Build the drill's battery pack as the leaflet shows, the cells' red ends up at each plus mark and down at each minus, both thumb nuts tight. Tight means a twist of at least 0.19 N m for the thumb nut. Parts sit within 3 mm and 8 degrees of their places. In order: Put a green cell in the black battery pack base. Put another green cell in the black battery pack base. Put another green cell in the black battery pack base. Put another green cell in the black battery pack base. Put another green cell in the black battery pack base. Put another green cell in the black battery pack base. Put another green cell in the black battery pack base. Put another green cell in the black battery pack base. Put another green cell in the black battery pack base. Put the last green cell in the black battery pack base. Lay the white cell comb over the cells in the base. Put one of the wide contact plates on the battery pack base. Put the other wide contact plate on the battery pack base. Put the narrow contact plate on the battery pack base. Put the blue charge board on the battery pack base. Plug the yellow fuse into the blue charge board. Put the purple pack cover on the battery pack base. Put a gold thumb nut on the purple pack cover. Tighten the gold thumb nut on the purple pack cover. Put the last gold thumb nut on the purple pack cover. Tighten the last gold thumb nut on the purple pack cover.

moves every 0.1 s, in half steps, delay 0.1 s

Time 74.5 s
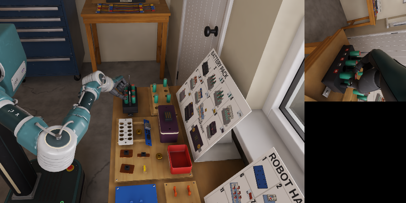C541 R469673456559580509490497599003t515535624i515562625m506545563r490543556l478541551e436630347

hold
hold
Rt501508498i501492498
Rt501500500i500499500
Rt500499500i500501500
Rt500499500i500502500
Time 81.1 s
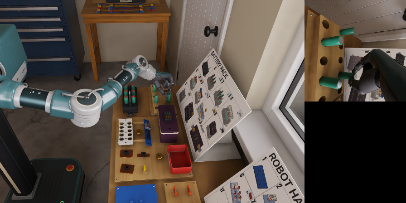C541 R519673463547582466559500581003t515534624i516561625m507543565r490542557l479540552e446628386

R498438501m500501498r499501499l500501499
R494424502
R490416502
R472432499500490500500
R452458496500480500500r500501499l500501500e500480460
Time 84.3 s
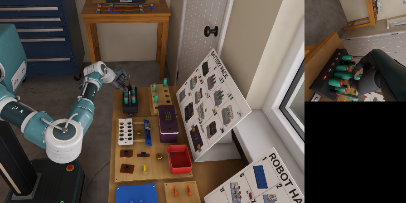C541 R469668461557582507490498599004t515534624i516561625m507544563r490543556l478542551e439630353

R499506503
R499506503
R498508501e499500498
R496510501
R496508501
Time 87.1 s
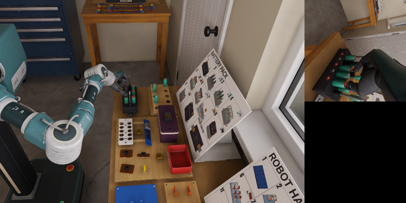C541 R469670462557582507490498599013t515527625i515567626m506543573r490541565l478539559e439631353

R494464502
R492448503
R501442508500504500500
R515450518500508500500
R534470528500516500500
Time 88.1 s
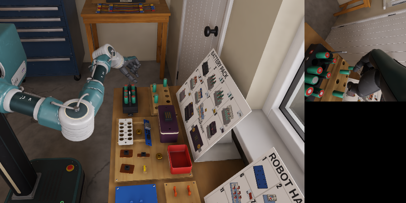C541 R485658473557582491518499598016t515525625i515568626m506543574r490540566l478539559e446625375

R566514553500534500500
R566512553499534498500
R567510550497532499500e495490598
R568512548497532499500e492474601
R564510543499534498500e485470601
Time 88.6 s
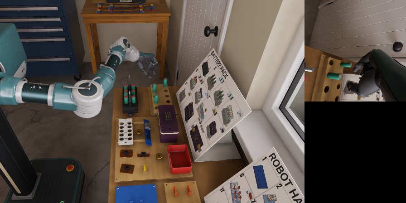C541 R503662486550582473548500588016t515525625i515568626m506543574r490540566l478539559e446623401

R556506537501534497500
R542514529501526497500
R532536523499512498500
R522548513499504498500
R508546505
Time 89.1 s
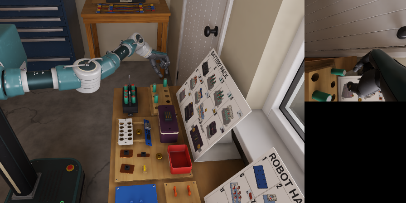C541 R516669494542582462566501575016t515525625i515568626m506543574r490540566l478539559e439622423

R500534500
R497522499
R497510499
hold
R497500499
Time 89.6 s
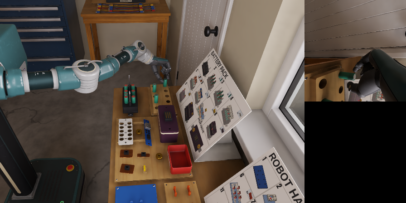C541 R516675495543582462566500575016t515525625i515568626m506543574r490540566l478539559e438625424

hold
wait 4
R497498497
hold
hold
hold
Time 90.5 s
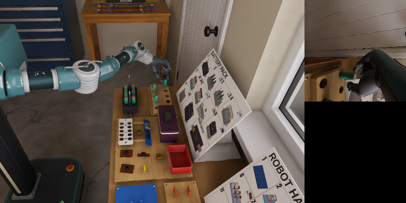C541 R516675495543582462566500575016t515525625i515568626m506543574r490540566l478539559e438625424

R499500498t500506500i500494500
hold
Rt500506500i500493500
Rt500505500i501493500
Rt500505500i501493500
Rt501504499i501495498
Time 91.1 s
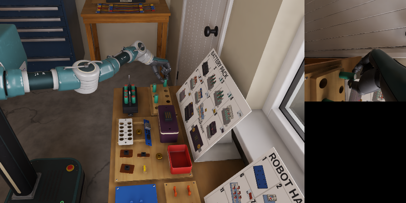C541 R517676495543582462566500575006t515531625i515561626m506544574r490540566l478539559e438625424

Rt501510497i502489496m500500498r500500498l501500499
Rt502516494i503484493m500500497r500500497l501500497
Rt502518494i503483494
Rt502519494i503482494m500500497r500500497
R497496499m500500497r500500497l500500498
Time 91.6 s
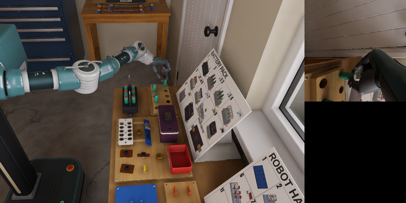C541 R517676495543582462566500575004t515532624i516560626m507544571r490540563l479539557e438625424

R497486499i502482493m500500497l500500498
R498470501t501517494m500500497r500500497l501501498
R498452501t502517494m500500497l501501498
R496438501m500500497r500501497l500501498
R496424499e510458492
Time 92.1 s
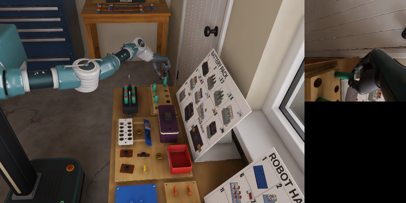C541 R517668495543582462566500575004t515532624i516559626m507544567r490540559l479540554e439621423

R492416495500498500500m500500497r500501498l500501498
R476430487500492500500
R459454481500484500500e526468435
R446480473500476500500m500501499r500501499l500501499
R438494469500470500500
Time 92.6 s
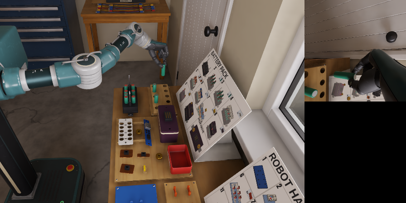C541 R512652493546582465561500579004t515532624i516559626m507544564r490541557l479541551e444613414

R432504465501466502500e518506408
R429500462499466503500
R426502465499466503500
R426504467500466500500
R427502469500466500500
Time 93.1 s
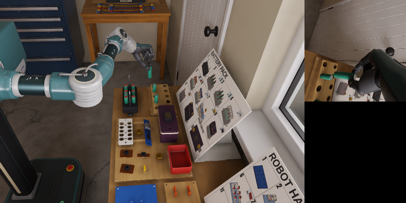C541 R492651484555582482531500595005t515532624i516559626m507545563r490542556l478542551e448613386

R427502469499466503500
R427502469499466503500e493516434
R431504468501466502500
R438508469501468502500
R449516476500472500500
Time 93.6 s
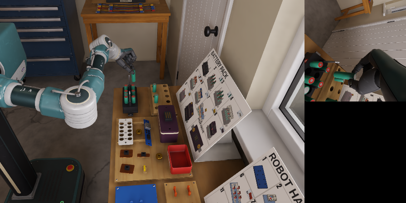C541 R474651475558582501500499600005t515532624i516559626m507545563r490542556l478542551e446616368

R466542487498484501500
R484562497
R494560502
R496544501
R498526501
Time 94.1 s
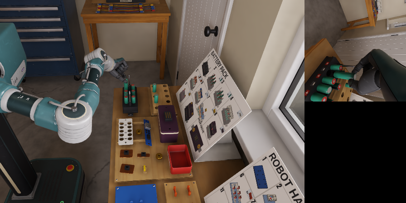C541 R468664473557582506490500600005t515532624i516559626m507545563r490542556l478542551e444624365

R498514501
hold
R499502503
hold
R496500501500498500500
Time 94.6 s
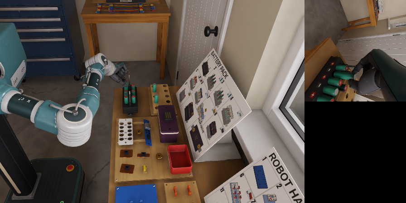C541 R468667473557582506490500600005t515532624i516559626m507545563r490542556l478542551e444626365

hold
R498498501500500500500
hold
hold
R499500504
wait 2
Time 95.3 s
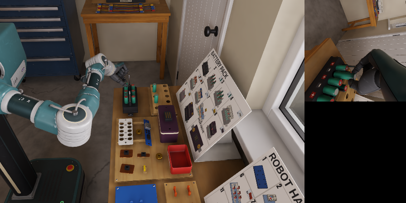C541 R468667473557582506490500599005t515532624i516559626m507545563r490542556l478542551e444626365

hold
R496500501
R496502501
R496504501498500501500
R496504501499500503500
R499504503
hold
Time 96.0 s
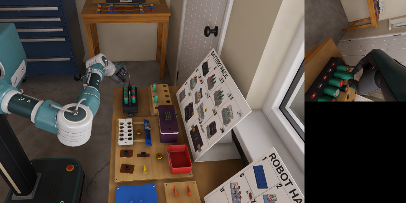C541 R468668473556583506490500599005t515532624i516559626m507545563r490542556l478542551e444626365

R498504501
R496506501
R496508501
R497508503
R499508503
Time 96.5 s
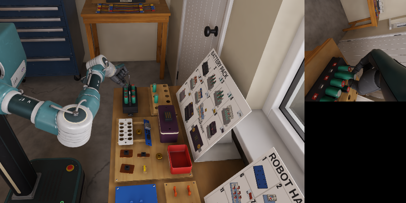C541 R468669473556583506490500599005t515532624i516559626m507545563r490542556l478542551e443627365

R499508503
R498508501
hold
hold
hold
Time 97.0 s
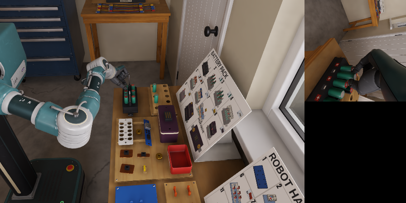C541 R468671473556583506490500599005t515532624i516559626m507545563r490542556l478542551e443628365

Rt500509497i501491497
Rt501500500i500499500
Rt500499500i500501500
Rt500499500i500502500
Rt500498500i500502500
Rt500498500i500502500
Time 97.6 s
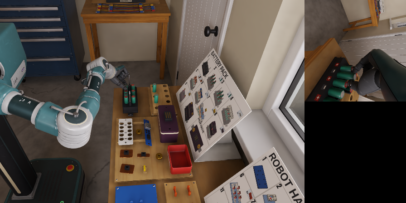C541 R468671473556583506490500599009t515530625i516562626m507545563r490542556l478542551e443628365

Rt500495500i500506500m500498503r500500503l500498503
Rt500497500i500505500m500498505r500499504l500499503
Rt500499500m500499507r500497505l501498506
Rr500499506l500499504
Rl500500503
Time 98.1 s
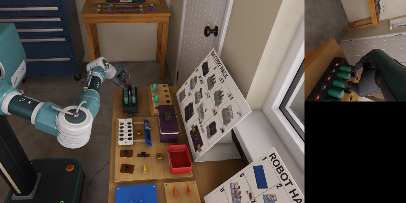C541 R468671473556583506490500599014t515527625i516567626m507543570r490540562l479540556e443628365

Rm499500502r500501503l500500502
Rm499500502r500500502
Rm500500502r500500502
Rm500500502l500500501
R497494503t500498500i500501500m500500502
R496480501
R494464502l501499501e509472501
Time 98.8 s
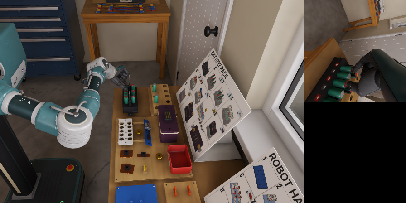C541 R468670473556583506490500599014t515526625i516568626m506543573r490541566l478540559e443627365

R494450500
R501444502499502503500
R515446505500504511500
R529462509499508520500
R540482511499512526500
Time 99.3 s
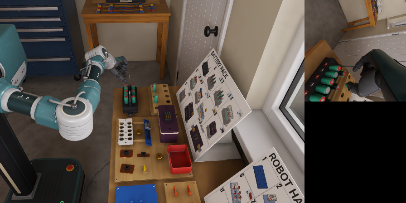C541 R469657473552586504492500600016t515525625i516569626m506543574r490540566l479539560e446618367

R547494513499514528500
R552500515500514530500
R554502515500514530500
R552504515502514529500
R552506515504516528500
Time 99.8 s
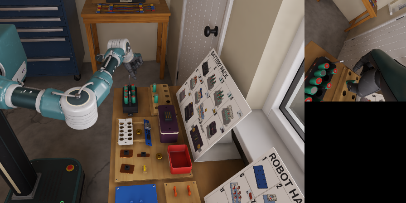C541 R483657476526597499505500600016t515525625i516569626m506543574r490540566l479539560e448617376

R550512514503518526500
R550516516505518526500e501506549
R550518516505518526500
R550518516505518526500
R545522513505520526500
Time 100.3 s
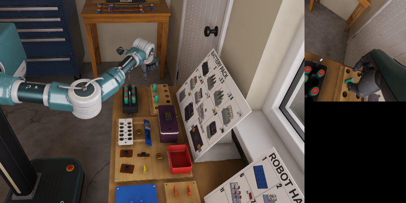C541 R496661480500600501521499598016t515525625i516569626m506543574r490540566l479539560e448619390

R536530511503516520500
R526544508502510510500
R515548505501504504500e494512530
R505546502
R500532500e497502510
